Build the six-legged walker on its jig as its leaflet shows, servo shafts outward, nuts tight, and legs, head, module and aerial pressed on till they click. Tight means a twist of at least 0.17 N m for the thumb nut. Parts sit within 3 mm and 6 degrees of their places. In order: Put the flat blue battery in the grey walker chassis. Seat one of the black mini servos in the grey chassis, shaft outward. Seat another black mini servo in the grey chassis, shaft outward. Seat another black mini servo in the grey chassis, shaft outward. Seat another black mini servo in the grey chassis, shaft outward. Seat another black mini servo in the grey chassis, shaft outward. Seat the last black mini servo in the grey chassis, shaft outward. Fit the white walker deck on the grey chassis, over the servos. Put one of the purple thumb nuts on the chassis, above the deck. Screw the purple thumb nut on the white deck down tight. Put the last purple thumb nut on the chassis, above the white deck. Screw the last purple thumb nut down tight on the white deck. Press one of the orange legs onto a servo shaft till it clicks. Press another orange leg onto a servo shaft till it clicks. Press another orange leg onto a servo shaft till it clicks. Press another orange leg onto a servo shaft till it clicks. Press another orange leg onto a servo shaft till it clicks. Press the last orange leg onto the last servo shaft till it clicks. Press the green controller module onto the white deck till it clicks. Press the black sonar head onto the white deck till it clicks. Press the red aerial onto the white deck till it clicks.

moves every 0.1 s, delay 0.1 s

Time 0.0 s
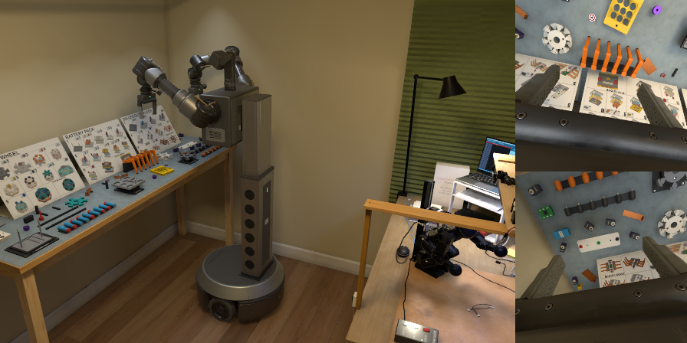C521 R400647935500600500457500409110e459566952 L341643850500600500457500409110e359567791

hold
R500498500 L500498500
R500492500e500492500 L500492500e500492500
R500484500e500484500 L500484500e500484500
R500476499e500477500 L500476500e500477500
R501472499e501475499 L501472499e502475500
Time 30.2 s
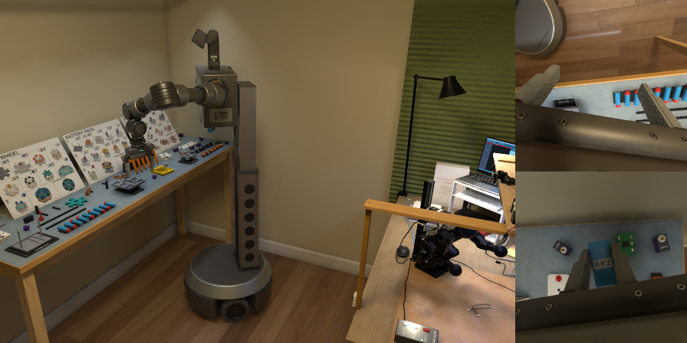C521 R418693972512584553597501475029e451600964 L367674699500600500429500429110e408577665

R438486490494489500500e436474508
R434497488493487501500e448489503
R433501481492485501500
R435501474492483501500
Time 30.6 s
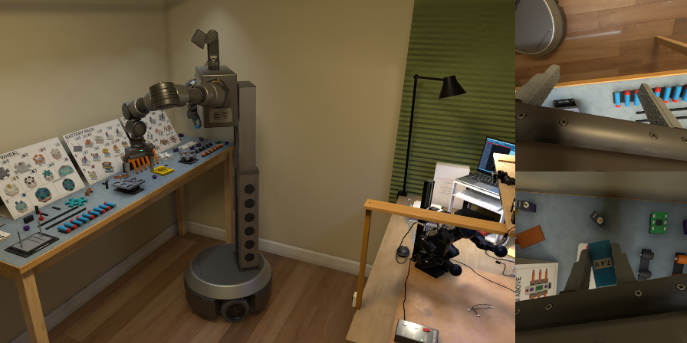C521 R390688966504589545600499493029e420588969 L367674699500600500429500429110e408577665

R437500468491482500500
R440499464491482500500
R444497459491481499500
R448496453491480499500
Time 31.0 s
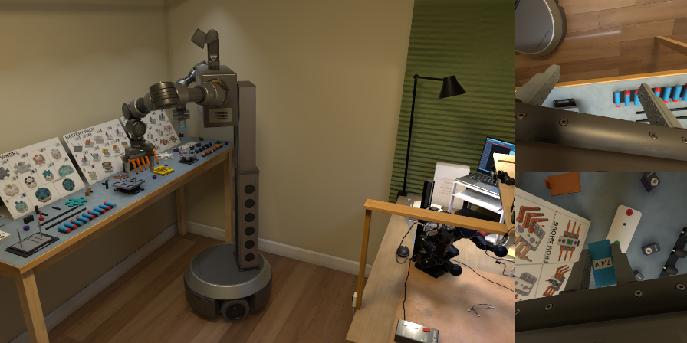C521 R368688953495594535599500516029e408591967 L367674699500600500429500429110e408577665

R454493448491481498500
R460491443490481497500
R466488440491481496500
R470488439492481496500
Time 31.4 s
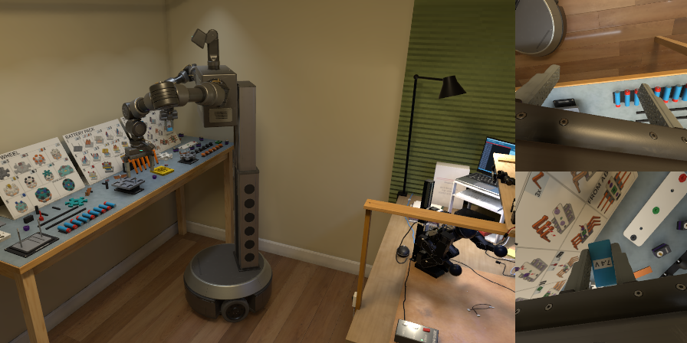C521 R350685932491598520591500542029e391595963 L367674699500600500429500429110e408577665

R471487438492482496500e450495475
R472487438492483495500e448484470
R470486439493484495500e447474464 Le500500500
R472487439494485495500e449472458
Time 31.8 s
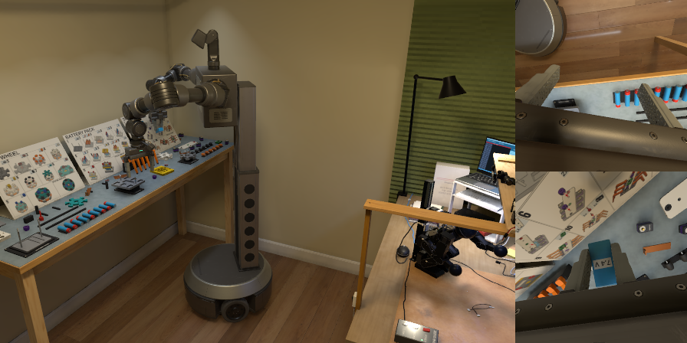C521 R338680906494600507577500564029e371593953 L367674699500600500429500429110e409577665

R473487443496488496500e454476456
R475487447496490496500e462484459
R482491461497493497500e474491469
R488494474498496499500
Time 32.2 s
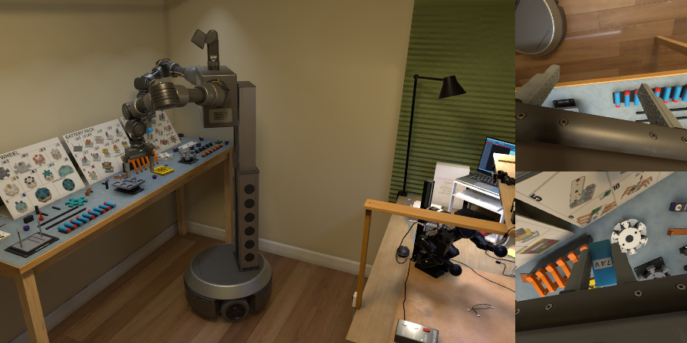C521 R327675883500600501565499576029e352584936 L367674699500600500429500429110e409577665

R495497489499498500500
hold
hold
hold
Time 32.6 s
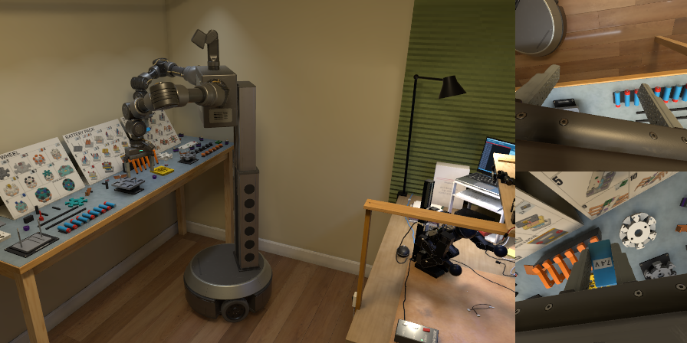C521 R325674879500600500563500577029e348583930 L367674699500600500429500430110e409577665

B500500501
B500500511
B500500528
R500500498 L502500499 B500500547
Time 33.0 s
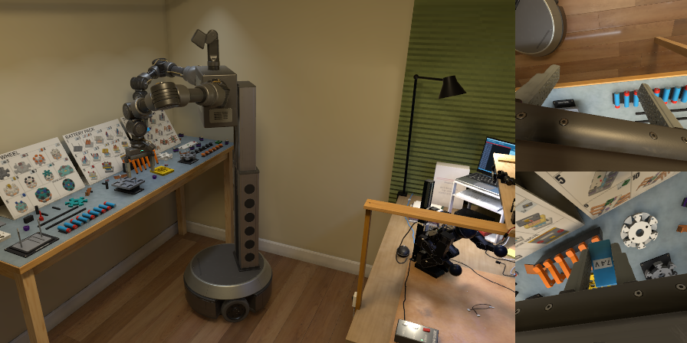C521 R324674877500600500562500578029e347583930 L369674698500600500430500428110e410577664

B500500558
L502501497 B500500562
B500500555
B500500542
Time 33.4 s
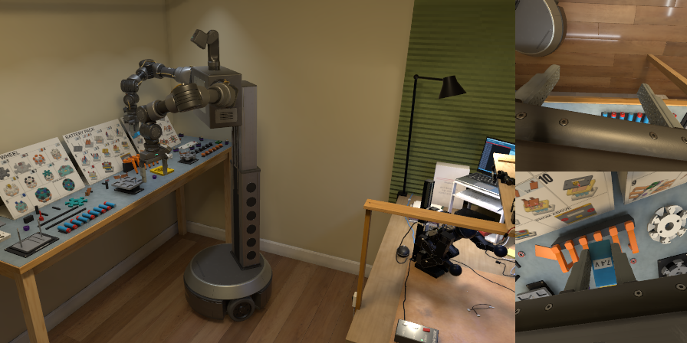C521 R315674851500600500547500588029e327583907 L392674683500600500444500417110e439577658

B500500523
hold
R499500503 L498499502500500500500
L498500501
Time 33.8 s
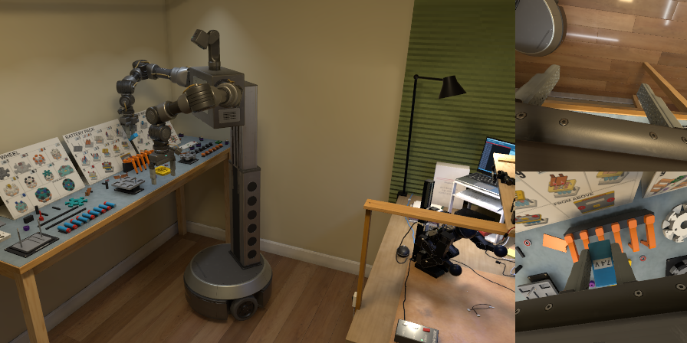C521 R314674846500600500543500590029e324583901 L397674681500600500448500415110e446577658

hold
R501499499
hold
hold
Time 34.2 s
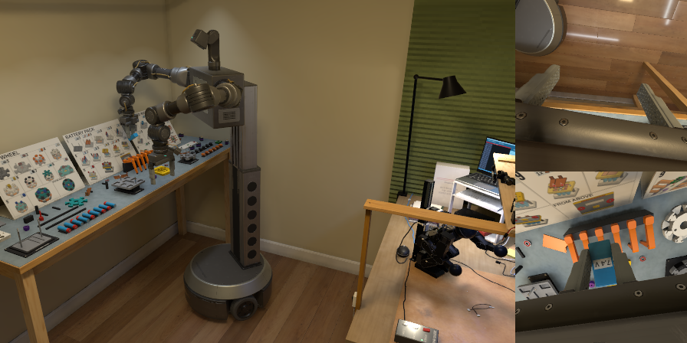C521 R314674846500600500543500590029e324583902 L397674681500600500448500415110e445577658

hold
R501501493500495501500
R503503482501489502500
R506505465502476504500
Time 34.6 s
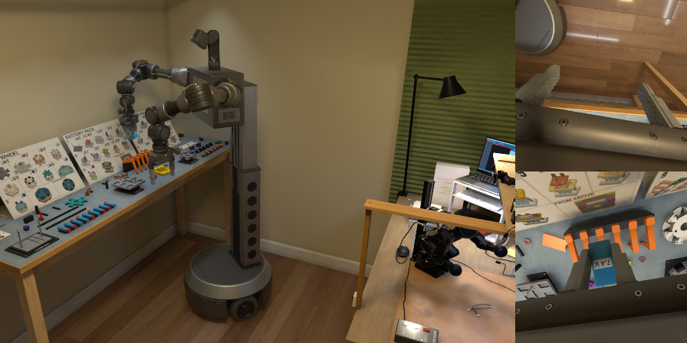C521 R314674845499600500539500592029e324583901 L396674682500600500448500415110e445577658

R507507453503464507500
R508508447502454509500
R508508447501449510500e490502452
R507507450498448511500e494502463
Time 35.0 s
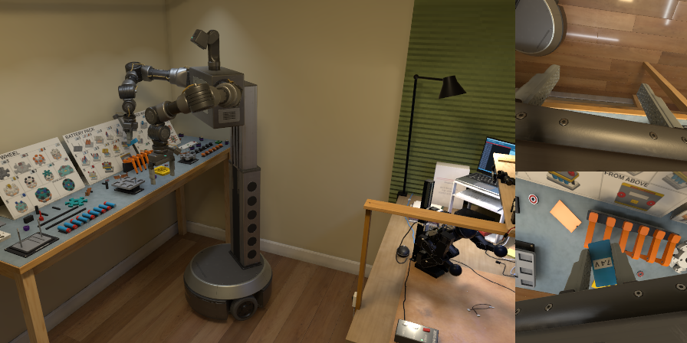C521 R317678826489599501488498599029e318584883 L397674681500600500448500415110e445577658

R507507452496447511500e497504472
R508507454494447509500
R509507455493447508500
R509505454491448507500
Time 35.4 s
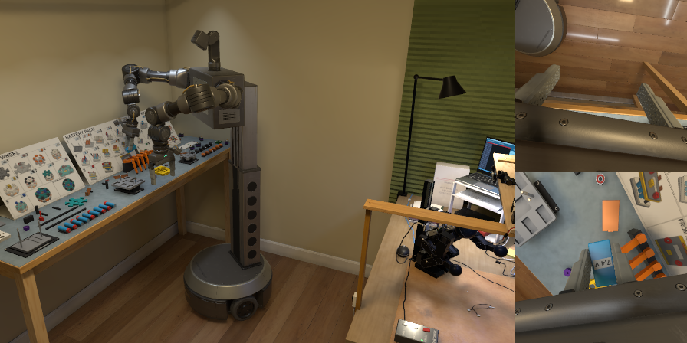C521 R320681807481597483423496564029e317586870 L397674681500600500448500415110e445578658

R510505455490448505500
R511505455489447503500e500515502 Le499500500
R512505455489447502500
R514506453488447500500
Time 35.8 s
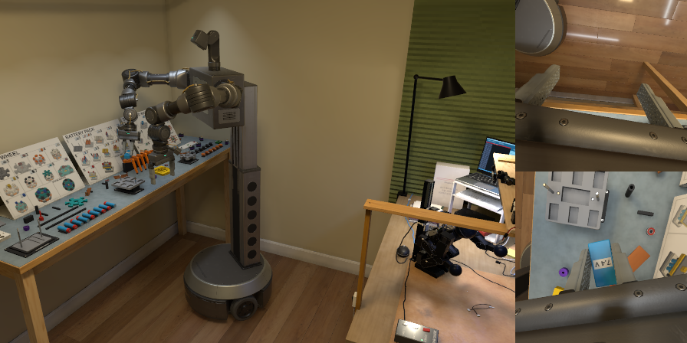C521 R325684786499592460401494487029e316593869 L396674681500600500448500415110e445578658

R515507451488447497500
R515511450490448495500
R515518451491450494500
R513531460493458495500
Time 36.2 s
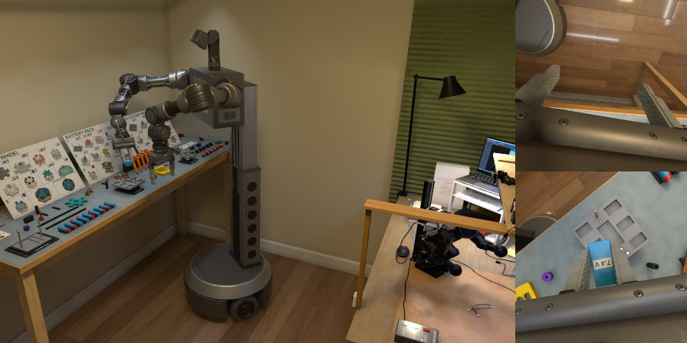C521 R331687769532585458428493431029e317598857 L397674682500600500448500415110e445578658

R509540473495470496500
R505536487497484498500
R501525497
R499513502
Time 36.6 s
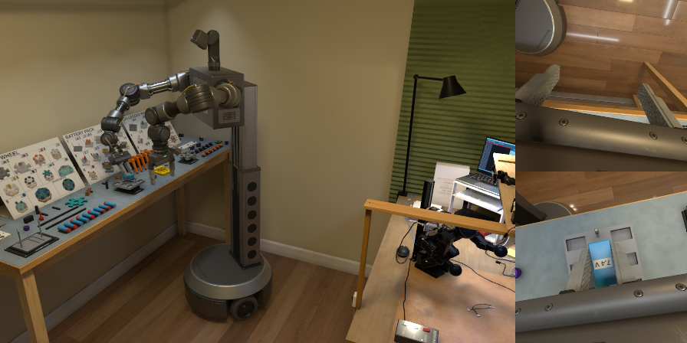C521 R334701758550581469458491410029e324607831 L397674681500600500448500415110e445578658

R500504502
hold
hold
hold
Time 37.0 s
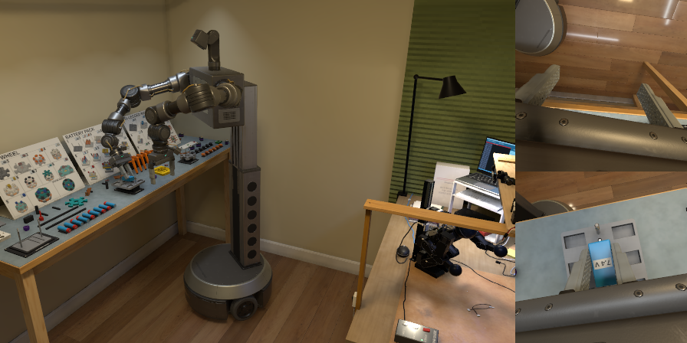C521 R334704759550581468457490410029e324610830 L396674681500600500448500415110e445578658

hold
R500500501
R501501500
R501502499
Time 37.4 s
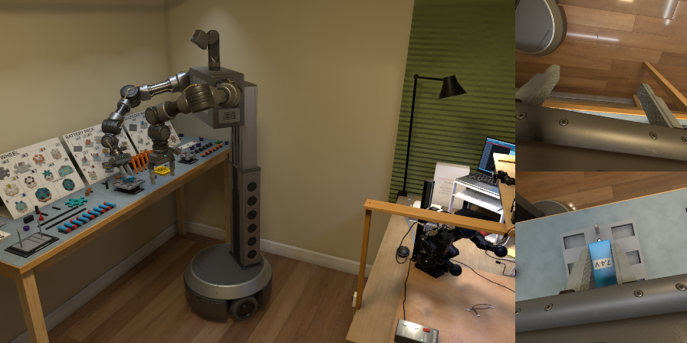C521 R334704759549581468457491410029e324610830 L397674681500600500448500415110e445578658

R501503498
R500503499
R500504501
R499503503
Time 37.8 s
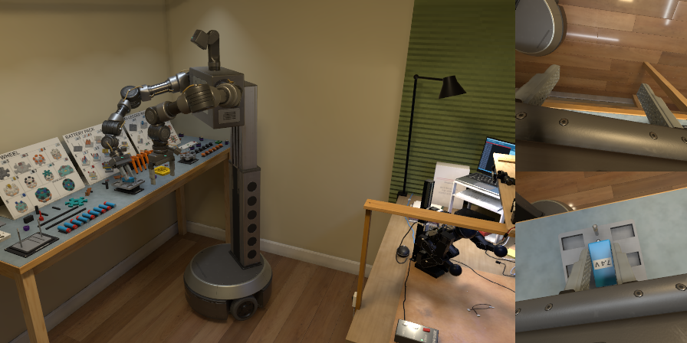C521 R335705758549581468457491410029e325611829 L397674681500600500448500415110e445578658

R499502504
R498501504501500500500
R499502502502500500500
R500503501505500500500
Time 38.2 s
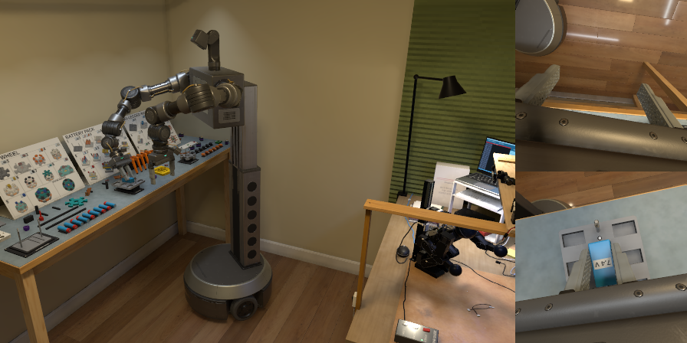C521 R334706759550581469458491410029e325611830 L397674681500600500448500415110e445578658

R500505500507500500500
R500505499508500500500
R500504499505500500500
R500501499502500501500
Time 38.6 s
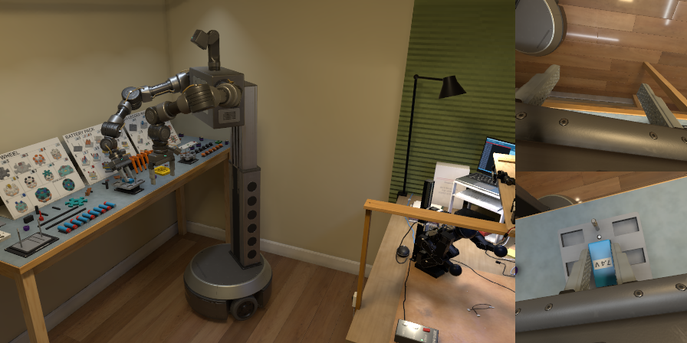C521 R334708759550583476458499409029e328611824 L397674681500600500448500415110e445578658

hold
R500500500500500500500
hold
R501501500500500500510
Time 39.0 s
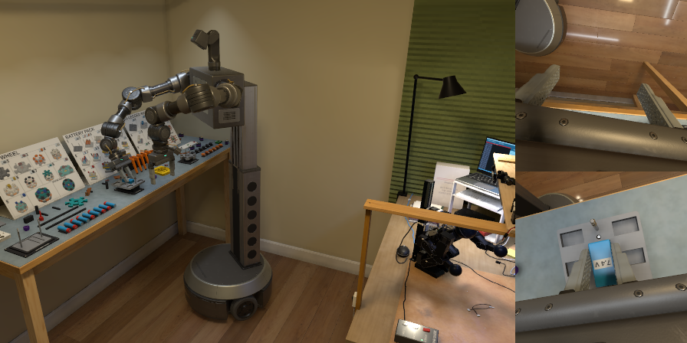C521 R334708759549584477458500409029e328611822 L397674681500600500448500415110e445578658

hold
hold
R500499500
hold
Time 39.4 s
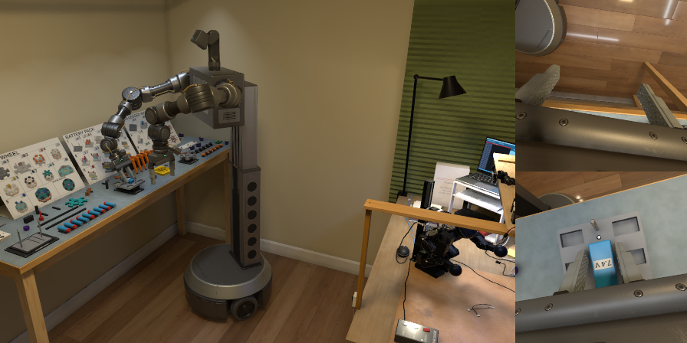C521 R334708759549584477458500409039e328611822 L397674681500600500448500415110e445578658

hold
hold
hold
R500491501
R500481502
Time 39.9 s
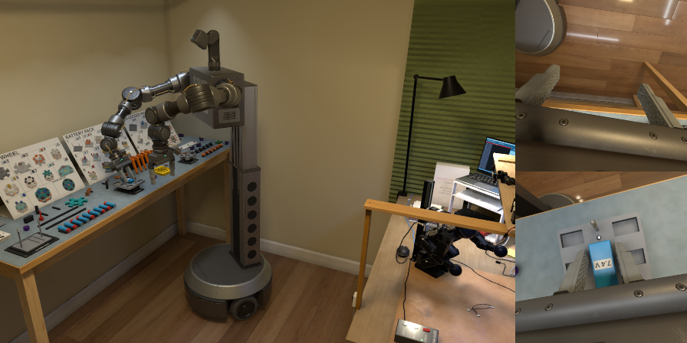C521 R334707759549584477458500409039e328611823 L397674681500600500448500415110e445578658

R499465507500503500500
R500455517500506501500
R500460537500511501500
R501476556500515502500
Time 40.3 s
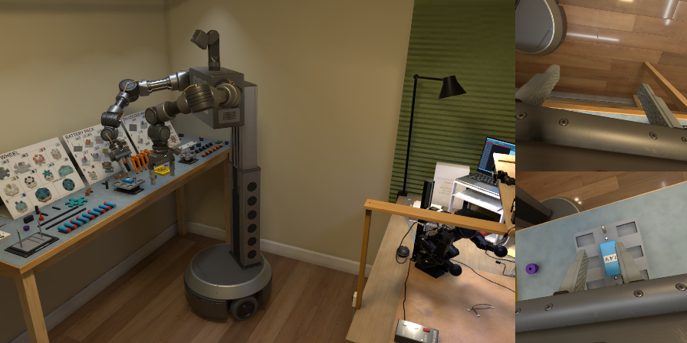C521 R334693763547585474453499412039e323602831 L397674681500600500448500415110e445578658

R500490566500518502500e484491585
R500497568501520502500e493493583
R500501568501522502500e501498583
R501501566501523502500
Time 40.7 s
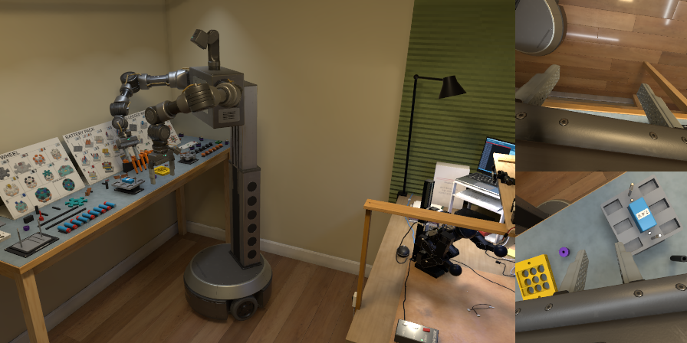C521 R334690789535586464431498427039e316596864 L396674682500600500448500415110e445577658

R500501568502525503500
R500501569502526503500
R499501569502527502500
R499501569503528502500
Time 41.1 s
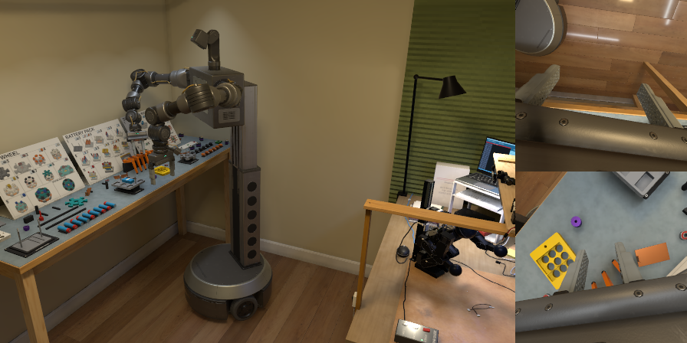C521 R334690817517588456410495456039e322597897 L397674681500600500448500415110e445578658

R499501569504529502500e541498568
R500501569504530503500e546496563
R500501569504531502500
R502501570504531502500
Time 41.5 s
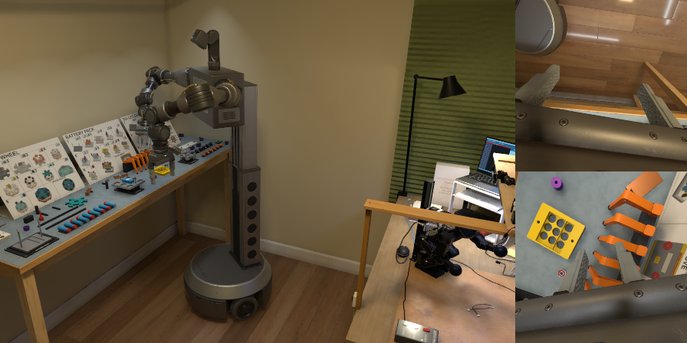C521 R333690845495590457400493496039e339596926 L397674681500600500448500415110e445578658

R504501571505531501500
R506502572505532501500
R508501570505532500500
R510501570505532500500
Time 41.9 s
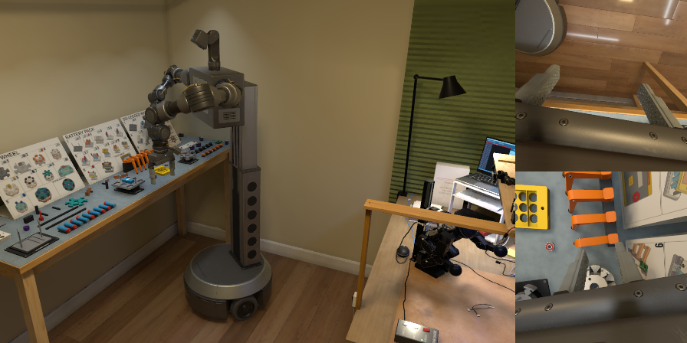C521 R336691878476593471411490544039e370596950 L397674682500600500448500415110e445578658

R513500570505532499500
R515501571505532499500
R518501570505532498500
R520501570505532498500
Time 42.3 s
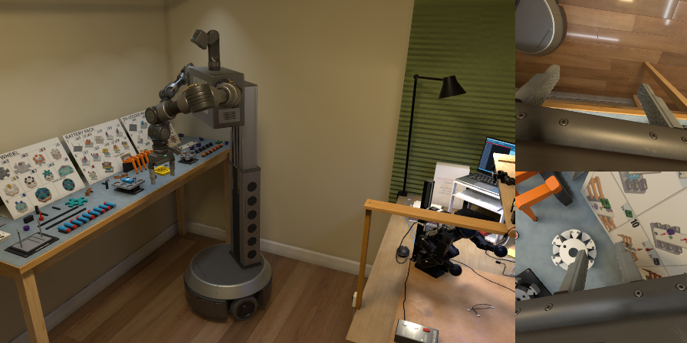C521 R342691907468594490439488579039e394593958 L397674681500600500448500415110e445578658

R521500568504530498500
R522500569504530497500
R522500568504529497500e534491501
R522500568503528497500
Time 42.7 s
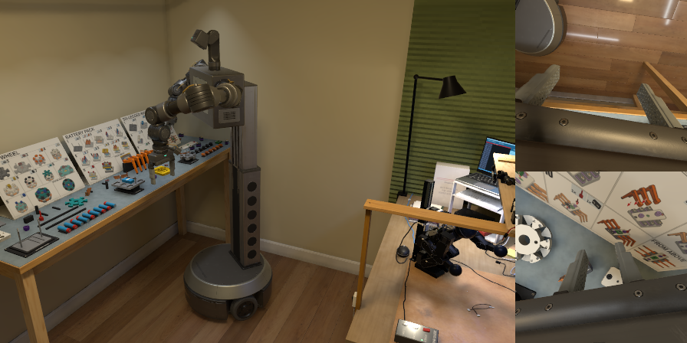C521 R349691931471595506472485595039e407588960 L397674681500600500448500415110e445578658

R523501567502527497500
R524500568502526496500
R523500567502524496500e515494498
R523500567502523497500e511499499
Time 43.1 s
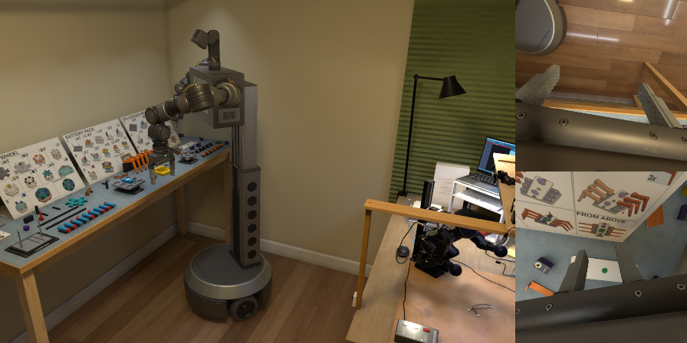C521 R359691959480596518508483598039e418585959 L397674681500600500448500415110e445578658

R522500567502522497500e506502500
R521499567501520497500
R515501567501517497500
R507501567501515498500
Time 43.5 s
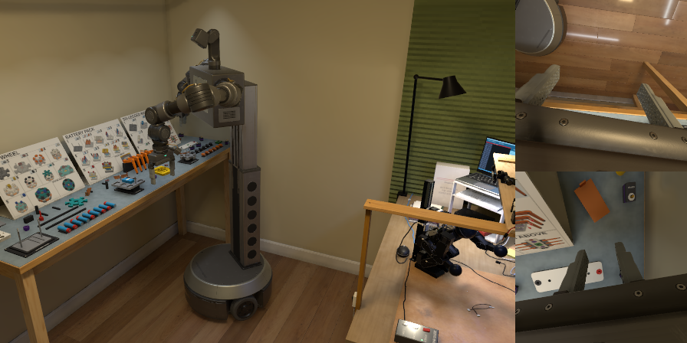C521 R368691990492597524538481590039e419585959 L397674681500600500448500415110e445577658

R487503559501509499500e465513502
R470508548e451521500 Le501502500
R467526531e450531498
R474540516501500500500e456536496
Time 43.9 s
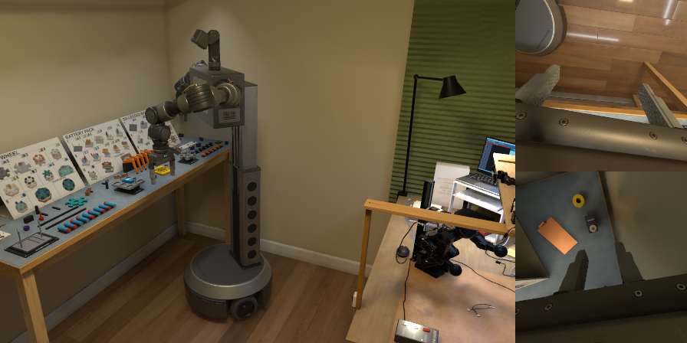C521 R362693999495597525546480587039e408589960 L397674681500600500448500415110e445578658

R485539506e471533495
R493527501
R499514499
hold
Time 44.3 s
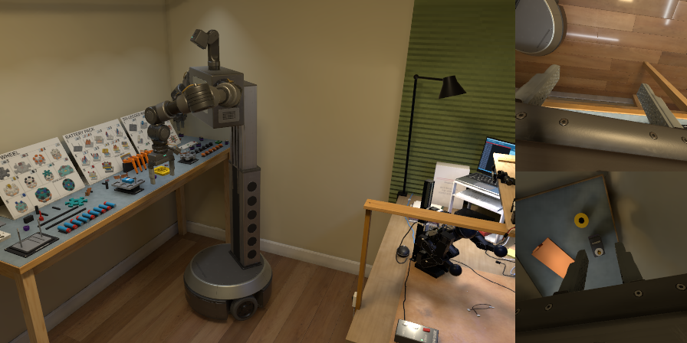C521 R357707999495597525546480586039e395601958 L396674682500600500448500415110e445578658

hold
hold
hold
hold
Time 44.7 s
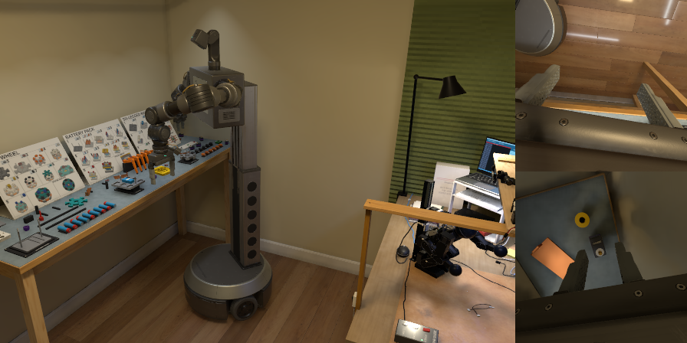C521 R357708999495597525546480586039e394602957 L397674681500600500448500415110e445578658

R500502500500500500490e501505500
R500506500e504515499
R500512501500499500500e507528497
R500517501e506535494
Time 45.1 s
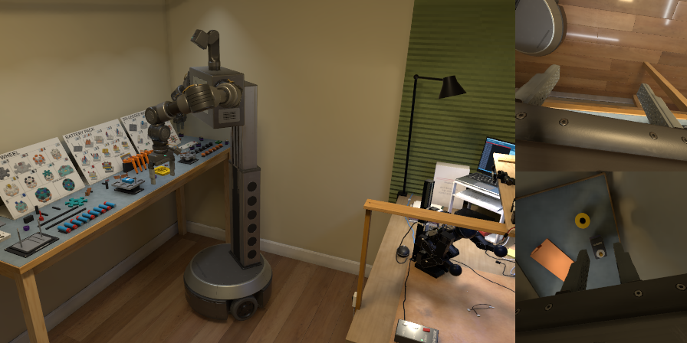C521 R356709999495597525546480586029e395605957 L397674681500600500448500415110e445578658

R501521500e502536493
R501520499e499532492
R501515499e497523494
R500509499e497513496
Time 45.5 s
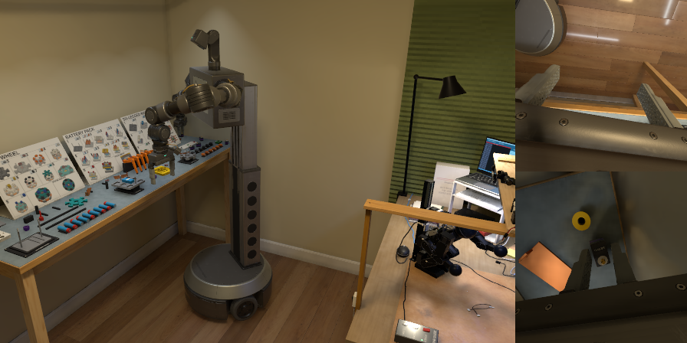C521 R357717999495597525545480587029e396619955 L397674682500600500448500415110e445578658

Re499507498
R500501500
hold
R500500500
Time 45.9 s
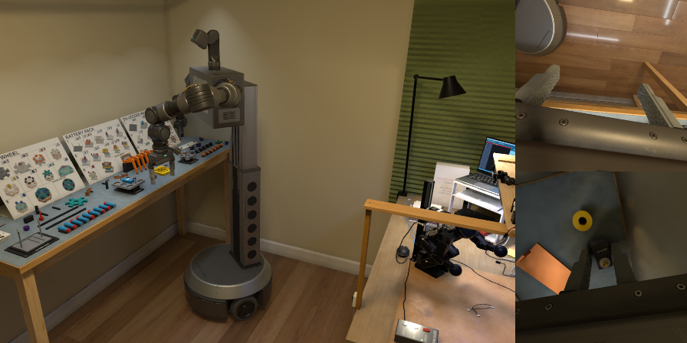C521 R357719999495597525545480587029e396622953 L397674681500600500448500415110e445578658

R500500500500500500471
hold
hold
hold
hold
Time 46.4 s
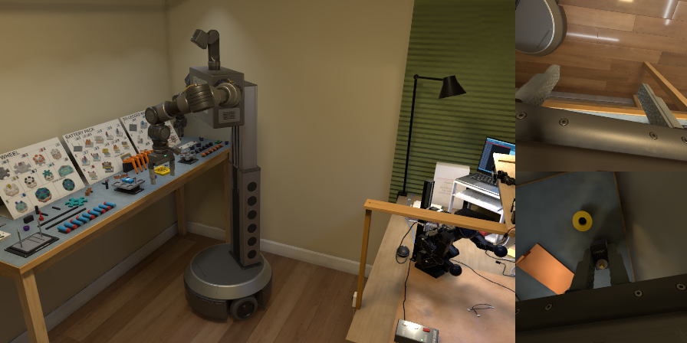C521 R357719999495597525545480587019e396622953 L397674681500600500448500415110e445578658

hold
R499491500
R499480500e511491505
R500462499e520485508
